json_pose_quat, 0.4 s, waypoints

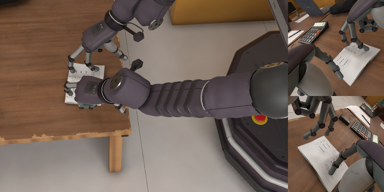R 682 -117 334, -2 1 -100, 97 25 -2, 108, tips 16 -36 132, 21 53 141, 4 120 141, -8 24 71, -22 27 64. L 699 13 339, -8 -22 -97, -85 52 -5, 109, tips 16 37 131, 21 -53 141, 4 -121 141, -8 -24 71, -21 -27 64. Camera 730 756 1400, -13 -57 -81, -99 13 6
{"right": {"position": [0.682, -0.117, 0.334], "rotation": [0.009, -0.613, -0.790, 0.003], "gripper": 0.108, "thumb": [0.016, -0.036, 0.132], "index": [0.021, 0.053, 0.141], "middle": [0.004, 0.120, 0.141], "ring": [-0.008, 0.024, 0.071], "little": [-0.022, 0.027, 0.064]}, "left": {"position": [0.699, 0.013, 0.339], "rotation": [0.087, 0.484, -0.867, 0.076], "gripper": 0.109, "thumb": [0.016, 0.037, 0.131], "index": [0.021, -0.053, 0.141], "middle": [0.004, -0.121, 0.141], "ring": [-0.008, -0.024, 0.071], "little": [-0.021, -0.027, 0.064]}}

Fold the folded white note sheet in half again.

{"right": {"position": [0.684, -0.093, 0.332], "rotation": [0.007, -0.667, -0.745, 0.005], "thumb": [0.016, -0.038, 0.131], "middle": [0.004, 0.121, 0.141]}, "left": {"position": [0.696, 0.054, 0.347], "rotation": [0.147, 0.516, -0.831, 0.147], "thumb": [0.016, 0.037, 0.132], "ring": [-0.008, -0.023, 0.072]}}
